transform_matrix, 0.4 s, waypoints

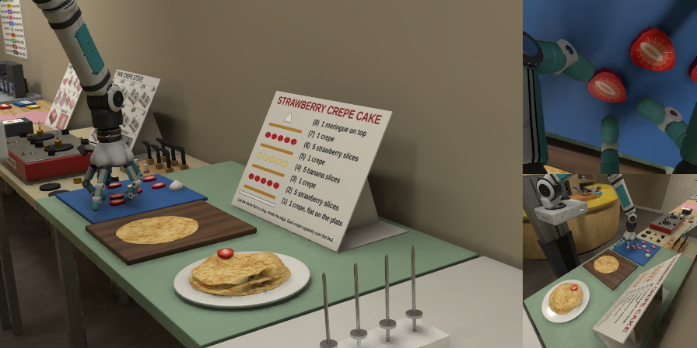R 550 236 25, 0 0 -100, 81 -59 0, 51, tips 0 -34 135, 112 -37 129, 20 27 135, -20 27 135, -112 -37 129. Base. Camera -313 -1355 544, 62 74 -26, 75 -65 -6
matrix: 0.593 0.805 0.002 0.550 0.805 -0.593 -0.005 0.236 -0.003 0.005 -1.000 0.025; gripper: 0.051; thumb: 0.000 -0.034 0.135; index: 0.112 -0.037 0.129; middle: 0.020 0.027 0.135; ring: -0.020 0.027 0.135; little: -0.112 -0.037 0.129
base: 0.000 0.000 0.000

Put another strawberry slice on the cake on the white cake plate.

matrix: 0.592 0.806 0.001 0.547 0.806 -0.592 -0.006 0.237 -0.004 0.004 -1.000 0.008; gripper: 0.040; thumb: 0.000 -0.029 0.133; index: 0.112 -0.036 0.130; middle: 0.016 0.022 0.133; ring: -0.015 0.021 0.133
